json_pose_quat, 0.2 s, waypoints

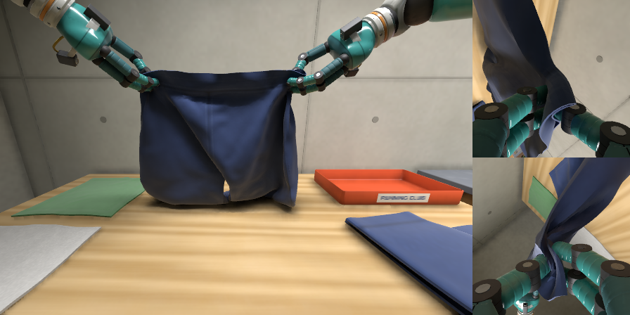R 620 -128 352, 22 82 -53, -67 -26 -69, 0, tips 0 -7 145, 12 9 148, -12 5 147. L 620 191 352, 62 -53 -57, 73 13 67, 0, tips 0 7 146, 12 -3 147, -12 -5 147. Base. Head 0 15. Camera 202 0 290, 97 0 -26, 0 -100 0
{"right": {"position": [0.620, -0.128, 0.352], "rotation": [0.478, -0.791, 0.373, 0.084], "gripper": 0.000, "thumb": [0.000, -0.007, 0.145], "index": [0.012, 0.009, 0.148], "middle": [-0.012, 0.005, 0.147]}, "left": {"position": [0.620, 0.191, 0.352], "rotation": [0.459, 0.657, 0.595, 0.059], "gripper": 0.000, "thumb": [0.000, 0.007, 0.146], "index": [0.012, -0.003, 0.147], "middle": [-0.012, -0.005, 0.147]}, "base": [0.000, 0.000, 0.000], "head": [0.000, 0.260]}

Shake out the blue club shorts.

{"right": {"position": [0.609, -0.129, 0.342], "rotation": [0.472, -0.798, 0.365, 0.082], "thumb": [0.000, 0.024, 0.124], "index": [0.012, -0.018, 0.133], "middle": [-0.012, -0.022, 0.132]}, "left": {"position": [0.609, 0.191, 0.344], "rotation": [0.454, 0.659, 0.597, 0.059], "thumb": [0.000, -0.025, 0.124], "index": [0.012, 0.023, 0.131], "middle": [-0.012, 0.020, 0.132]}}
